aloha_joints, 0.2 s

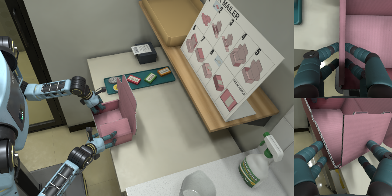R joints -12 32 -34 121 24 -38 52, 394 -36 869, 56 60 -57, 83 -37 41, 81, tips 18 -45 131, 19 52 131, -19 41 131, -19 -43 131. L joints -10 7 -19 122 -6 -89 114, 406 158 850, 38 2 -93, 7 -100 0, 3, tips 19 8 130, 19 -11 131, -19 -12 130, -19 7 131. Torso joints 764. Base. Camera 341 -637 1906, 24 58 -78, 95 -31 6
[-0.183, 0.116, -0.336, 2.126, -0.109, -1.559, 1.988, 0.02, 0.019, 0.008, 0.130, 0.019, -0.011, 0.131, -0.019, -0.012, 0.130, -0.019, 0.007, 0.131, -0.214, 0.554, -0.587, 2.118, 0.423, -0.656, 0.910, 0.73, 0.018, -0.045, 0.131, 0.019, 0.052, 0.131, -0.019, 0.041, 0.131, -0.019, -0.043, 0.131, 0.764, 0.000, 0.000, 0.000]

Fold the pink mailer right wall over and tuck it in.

[-0.184, 0.118, -0.337, 2.116, -0.104, -1.552, 1.983, 0.00, 0.018, -0.014, 0.117, 0.019, 0.027, 0.103, -0.019, 0.016, 0.114, -0.019, -0.020, 0.115, -0.083, 0.522, -0.637, 2.122, 0.385, -0.942, 0.898, 0.59, 0.018, -0.046, 0.131, 0.019, 0.048, 0.132, -0.019, 0.044, 0.131, -0.019, -0.044, 0.131, 0.763, 0.000, 0.000, 0.000]
